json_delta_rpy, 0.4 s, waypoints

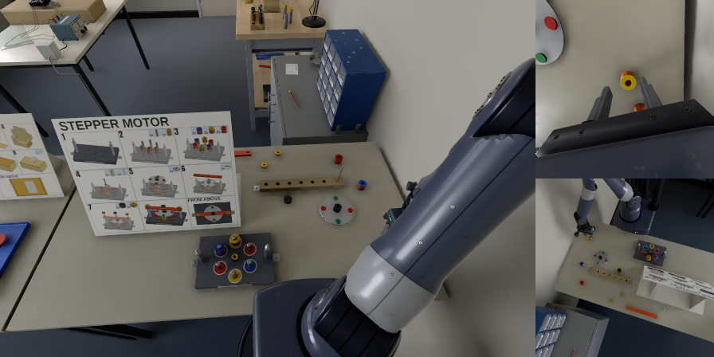R 302 -256 65, 0 0 -100, 0 -100 0, 47. Base. Head -3 53. Camera 15 148 758, 60 -4 -80, -6 -100 0

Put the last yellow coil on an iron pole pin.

{"arm": {"position": {"x": -7.0, "y": -6.0, "z": -40.8}}, "base": {"forward": 0.1, "left": 0.0, "turn_left": 0.0}, "head": {"pan": 0.1, "tilt": 0.0}}
